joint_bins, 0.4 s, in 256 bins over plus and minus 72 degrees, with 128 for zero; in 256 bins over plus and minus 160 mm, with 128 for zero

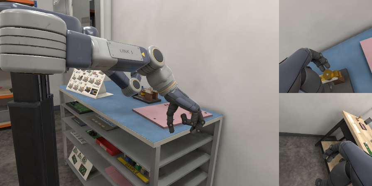R joints 65 97 -94 113 64 -60 58, 493 -241 175, 0 0 -100, 100 0 0, 49, tips 15 14 125, 24 79 126, 6 78 125, -10 40 66, -21 40 60. L joints 23 51 43 77 -26 -77 -13, 458 624 111, 1 0 -100, -58 -82 -1, 33, tips 15 -23 124, 24 -71 125, 6 -71 125, -10 -39 62, -21 -39 56. Torso joints 620. Base. Camera 366 -797 428, -2 97 -25, 100 3 4

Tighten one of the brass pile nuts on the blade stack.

128 128 128 128 128 128 128 131 128 128 128 128 128 128 128 128 128 128 128 128 128 128 128 120 133 125 118 88 126 191 90 128 128 128 127 127 128 128 127 128 128 128 129 128 128 130 128 128 128 128
